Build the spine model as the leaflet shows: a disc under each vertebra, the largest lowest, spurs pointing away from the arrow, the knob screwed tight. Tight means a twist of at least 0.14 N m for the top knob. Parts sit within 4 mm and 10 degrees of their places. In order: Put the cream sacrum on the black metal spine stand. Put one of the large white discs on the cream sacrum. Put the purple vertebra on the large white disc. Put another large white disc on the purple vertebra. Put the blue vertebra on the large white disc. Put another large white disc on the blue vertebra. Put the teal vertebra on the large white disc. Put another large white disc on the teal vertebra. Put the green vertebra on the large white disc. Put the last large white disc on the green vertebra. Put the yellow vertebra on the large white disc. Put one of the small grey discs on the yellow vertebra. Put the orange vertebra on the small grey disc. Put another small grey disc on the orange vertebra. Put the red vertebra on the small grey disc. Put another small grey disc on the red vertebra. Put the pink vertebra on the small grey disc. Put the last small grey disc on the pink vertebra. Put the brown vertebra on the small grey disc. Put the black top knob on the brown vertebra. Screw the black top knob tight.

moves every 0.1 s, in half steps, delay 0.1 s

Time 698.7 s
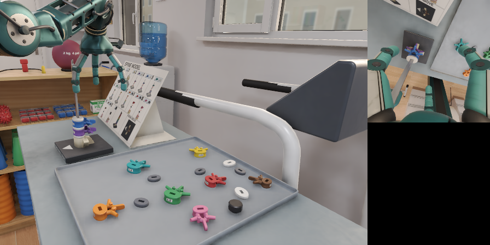C518 R442532440500600500543500410131t500426653i564537653m436537653e425495366

R550564447500492500500t500505500i491495500m509495500
R547568444500492500500t500505500i490494500m510494500
R547568444500494500500t500506500i491495500m510494500
R547566444500494500500t500508500i491495500m510494500
R547564444500492500500t500508500i490494500m510494500
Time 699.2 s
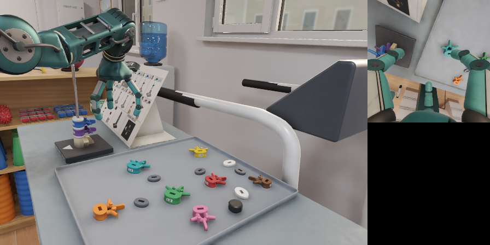C518 R456549426500600500548500412104t500435652i551529653m450529653e430501355

R546568446500492500500t500508500i490494500m510494500
R543570449500494500500t500508500i490494500m510494500
R536566459500496500500t500509500i490494500m510494500
R527560469499496498500t500509500i489494500m510494500
R517544478t500512500i495497500m505497500
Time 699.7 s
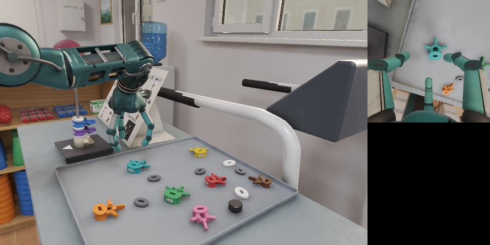C518 R468567412499600500553501415074t500448653i537521653m464521653e434504348

R510528488t500512500i495497500m504498500
R505512496t500512500
Rt500502499i494497498m505497498
Rt500501500i499500500m501500500
Rt500502500
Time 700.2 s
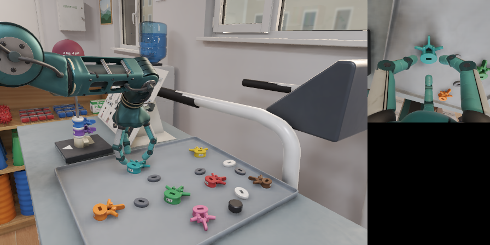C518 R470574409500600500554500416052t500464652i529517653m471517652e436504347

hold
hold
hold
hold
R500502500
R500506500
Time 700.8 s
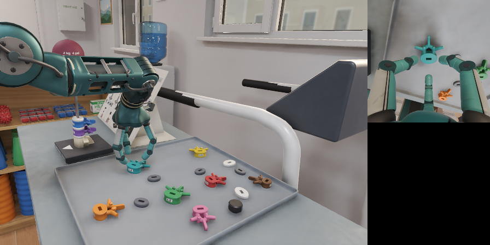C518 R470574409500600500554500416051t500466652i529517653m471517653e436504347

R500510500
R500512500
R501512502
R500512500
R500512500
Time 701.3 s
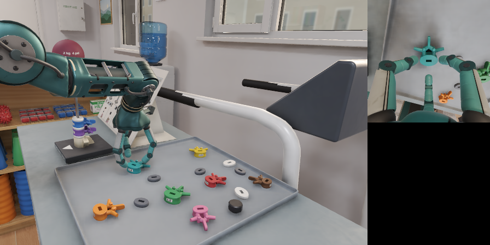C518 R470577409500600500554500416051t500466652i529517653m471517653e436503347

R500512500
R500510500
R500512500
R500512500
R500510500
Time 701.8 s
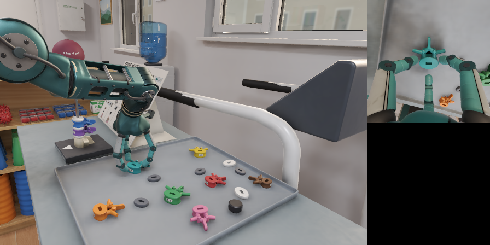C518 R470580409500600500554500416051t500466652i529517653m471517653e437502348

R501510502
R501510502
R500510500
R499510498
hold
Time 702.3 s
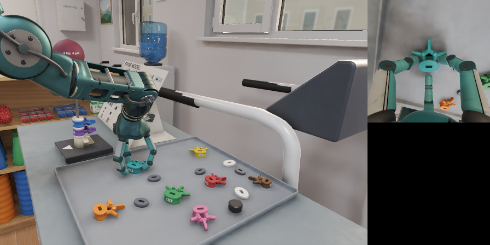C518 R470583410500600500554500416051t500466652i529517653m471517653e438501349

hold
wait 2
Rt500504500i495497500m504498500
Rt500505500m505497500
Rt500505500i495497500
Rt500505500i495497500m505497500
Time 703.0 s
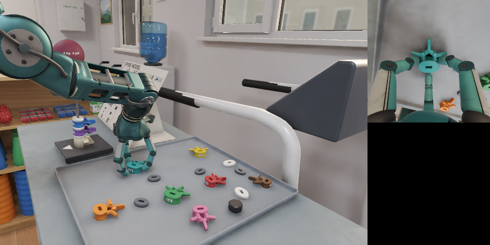C518 R470583409500600500554500416045t500469652i526515653m474515653e438501350

Rt500505500i495497500m505497500
Rt500502500i497498500m505497500
Rt500499500i499500499m505497500
Rm505497500
Rt500502499i496498498m502499499
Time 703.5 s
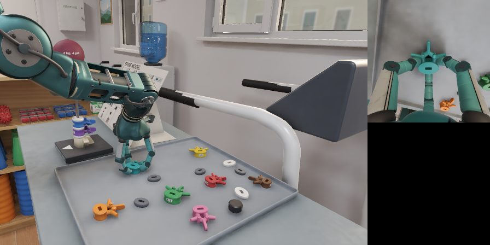C518 R470583409500600500554500416035t500472653i523513654m480512653e438501349

Rt500507498i491495497m505497497
Rt500506499i492495498m503498498
Rt500505499i494496498m504498498
Ri494496498
Rm505497498
Rt500505498i494496498
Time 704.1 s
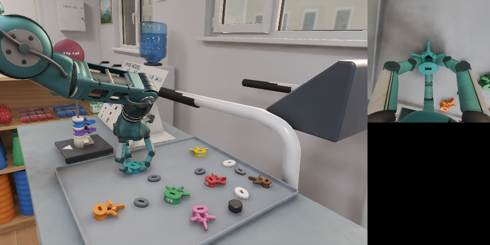C518 R470583409500600500554500416034t500473653i522513653m481511653e438501349

Ri494496498
Ri493496497
hold
Ri493495497
R500496500
R500488500m506496497
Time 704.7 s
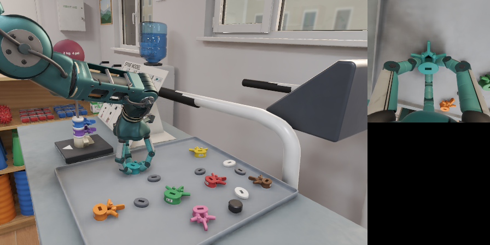C518 R470583409500600500554500416033t500473653i522513653m481511653e438501349

R498472501t500506498
R496450501i493495497
R494430502500502500500i493495497
R489418506i493495497
R485412510500502500500i493495497
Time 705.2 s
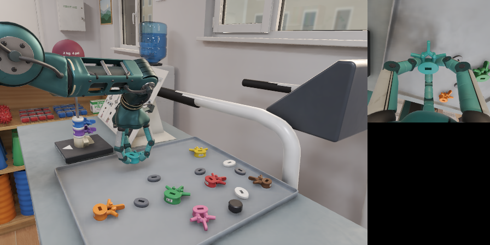C518 R470573410500600500554500416033t500473653i522513653m481511652e435504347

R480408514500504500500i493495497
R476410516499506503500
R472410517499506503500
R470410518500508500500
R465414522500508500500
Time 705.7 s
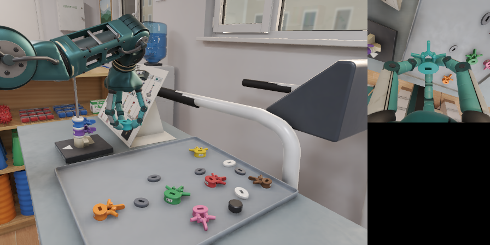C518 R464549413500600501550501414033t500473653i522513653m481511652e432505348

R461416526500510500500
R459418528498510501500i493495497
R458418529498512501500i493495497m505496497
R454420530500512500500i493494497m505496497
R453424533500512500500i493494497m505496497
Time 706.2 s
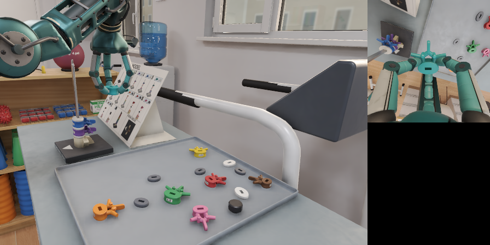C518 R454527420500600500542500409033t500473653i522513653m481511652e430501355

R451424534500514500500i493494497m505496498
R447430535500516500500i493494497m505496498
R440434538500516500500i493494497m505496498
R435446542501518502500i493494497m505496498
R426462547501520502500i493494497m505496498
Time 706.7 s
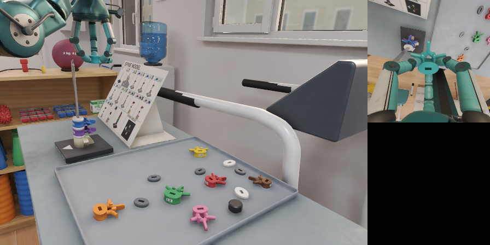C518 R442509428501600500531500405033t500473652i522513653m481511652e426494367

R424482548500520500500i493494497m505496498
R432500545500514500500i493494497m505496498
R445512536500510500500i493494498m505496498
R465516522i494494498m505496498
R481512512i494494497m505496498
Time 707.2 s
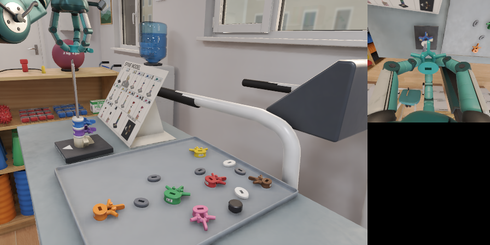C518 R422504441500600500515500401033t500473652i522513653m481511652e415489374

R493506505i493494497m505495498
Ri493494497m505495498
Ri494494497m505495498
Ri494494497m505495498
Ri494494497m505495498
Ri494494497m505495498
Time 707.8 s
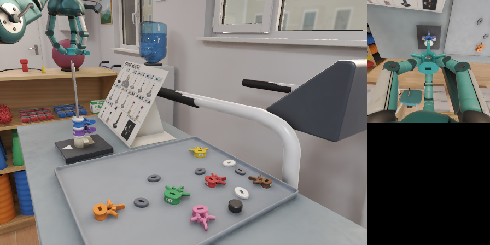C518 R420505443500600500515500401033t500473652i522513653m481511652e413490375

Ri494494497m505495497
Ri494494497m505495497
Ri494494497m505495497
Ri494494497m505495498
R500502500i494494497m505495498
R500506500i494494497m505495498
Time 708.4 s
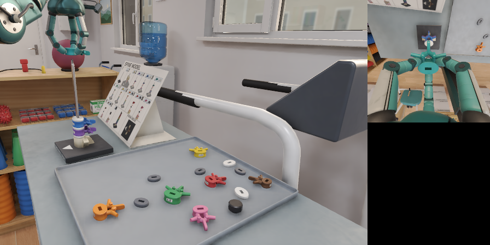C518 R420505443500600500515500401033t500473652i522513653m481511652e413490375

R502510499i494494497m505495498
R502512499i494494498m505495498
R500512500i494494497m505495497
R500508500i494494497m505495497
R500504500i494494497m505495497
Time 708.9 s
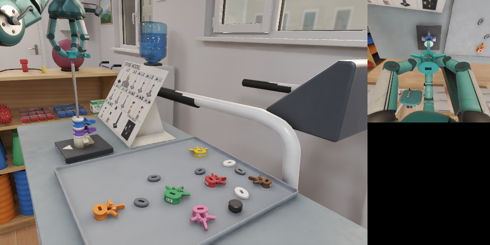C518 R420508443500600500515500401033t500473652i522513653m481511653e413491374

R500504500i494494497m505495498
Ri494494497m504495498
R500502500i494494497m504495498
R500502500i494494498m505495498
R500504500i494494498m505495498
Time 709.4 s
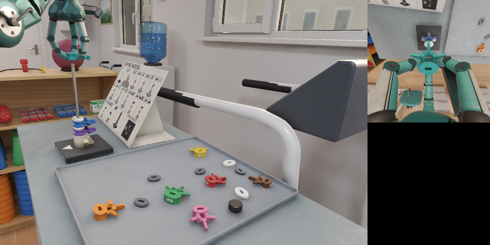C518 R420509443500600500515500401033t500473652i522513653m481511652e413491373

R500504500i494494498m505495498
R500506500i494494497m505495498
R500506500i494494497m505495498
R500506500i494494497m505495498
R500504500i494494497m505495497
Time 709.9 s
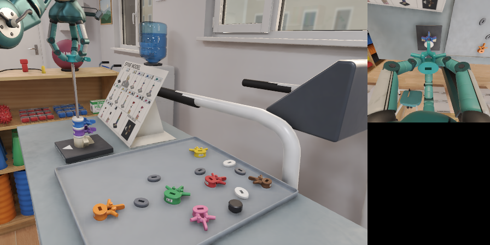C518 R420511443500600500515500401033t500473652i522513653m481511653e413492373

R501504497i494494497m505495497
R501504497i494494497m505495497
R500504500i494494497m504495498
Ri494494497m504495498
Ri494494497m504495498
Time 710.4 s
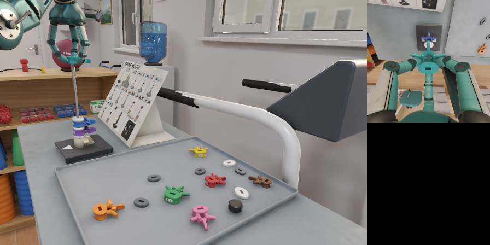C518 R420512443500600500515500401033t500473652i522513653m481511652e413492372

Ri494494497m504495498
Ri494494497m504495498
Ri494494497m504495498
Ri495494498m504495498
Ri495494498m504495498
Ri495494498m504495498
R499504498i494494497m504495498
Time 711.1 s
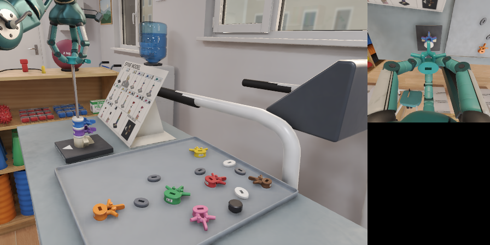C518 R420512443500600500515500401033t500473652i522513653m481511652e413492372

R501506497i494494497m504495498
R501508497i494494497m504495498
R500508500i494494497m504495498
R500508500i495494497m504495498
R500508500i495494498m504495498
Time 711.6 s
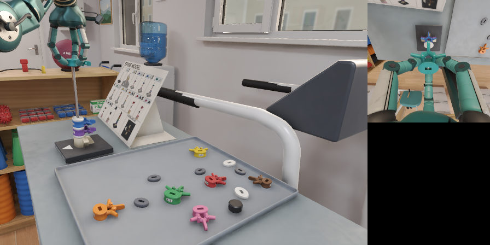C518 R420514442500600500515500401033t500473652i522513653m481511652e413493371

R500508500i495494498m504495498
R500508500i495494498m504495498
R500508500t500507498i494494497m504495498
R500508500i494494497m504495498
Rt500506498i494494497m504495498
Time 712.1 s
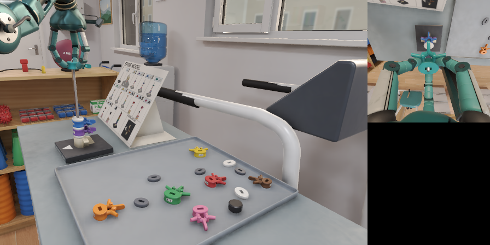C518 R420516443500600500515500401033t500473652i522513653m481511652e413494370

Ri494494497m504495497
Ri494494497m504495497
Ri494494497m504495497
R500500500i495494497m504495498
R500504500i495494497m504495498
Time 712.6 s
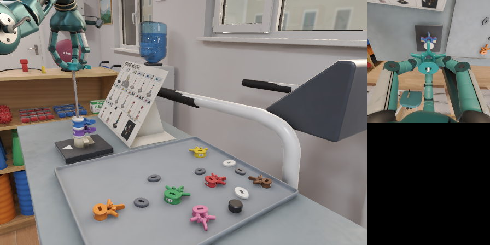C518 R420516443500600500515500401033t500473653i522513653m481511652e413494370

R500508500i495494498m504495498
R500516500i495494498m504495498
R500524500i495494498m504495498
R500528500i494494497m504495498
R500526500i494494497m504495498
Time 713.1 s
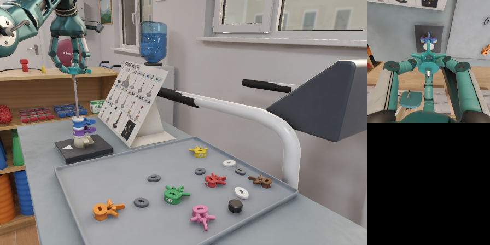C518 R420520443500600500515500401033t500473652i522513653m481511652e413496369

R500526500i494494497m504495498
R500526500i495494498m504495498
R500526500i495494498m504495498
R500526500i495494498m504494498
R500528500i494494498m504494498
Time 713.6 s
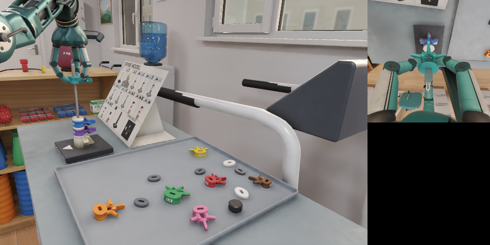C518 R420527443500600500515500401033t500473652i522513653m481511652e412498367

R500526500i494494497m504495498
R500518500i494494497m504495498
R500510500i494494497m504494498
Ri495494498m504494498
R500502500i495494498m504494498
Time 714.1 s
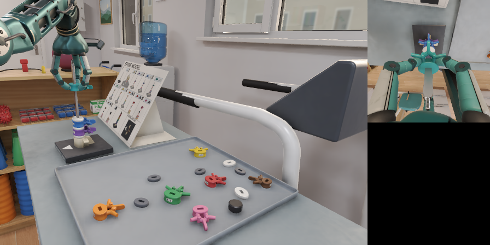C518 R420532443500600500515500401033t500473652i522513653m481511652e412499365

Ri495494498m504494498
Ri494494497m504494498
Rt500505498i495494497m504495498
Rt500495502i504500501m495500502
Rt500476505i522511504m480510504
Rt500459505i535519504m459523504
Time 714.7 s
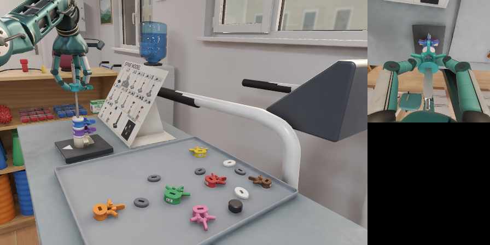C518 R420532443500600500515500401034t500472653i522513653m480511653e412500365

Rt500456500i538522501m454527500
Rt500467497i530517498m467519497
Rt500480495i523513495m480512495
Rt500489497
Rt500493498m495503498
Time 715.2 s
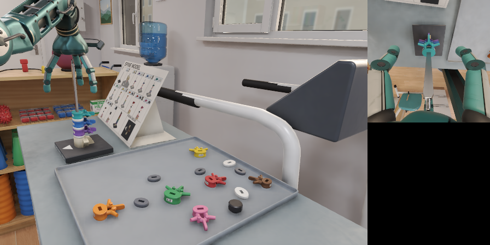C518 R420532443500600500515500401138t500421655i565538655m432539655e412500365

hold
Rt500498499
R506498498
R515496494t500501500
R530492489
